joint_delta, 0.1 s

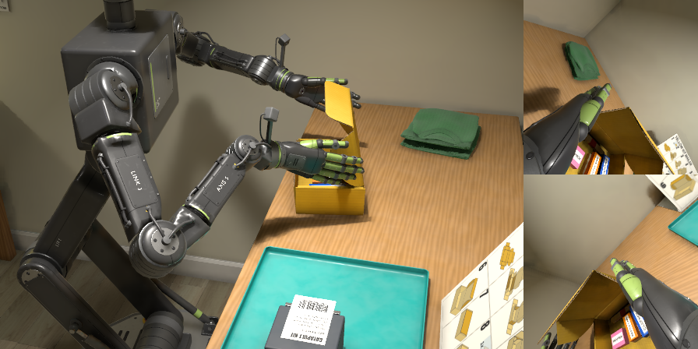R joints 33 40 -56 127 2 -46 150, 471 -4 1023, 33 94 -10, 89 -35 -30, 30, tips 55 104 74, 27 143 97, 5 154 102, -17 144 98, -40 123 85. L joints -3 63 -15 129 14 -24 148, 472 207 1031, 50 -86 -6, -81 -49 31, 29, tips 55 -104 75, 27 -143 97, 4 -153 102, -18 -141 102, -40 -123 85. Torso joints 443. Base. Camera 529 -1366 1732, -13 85 -50, 99 14 -2

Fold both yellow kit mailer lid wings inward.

R525473507487523458505501t500500500i500500500m500499500r500500500l501501499 L559509468497545461495499t500500500i500500500m500501500r500497496l500500499 B500500500
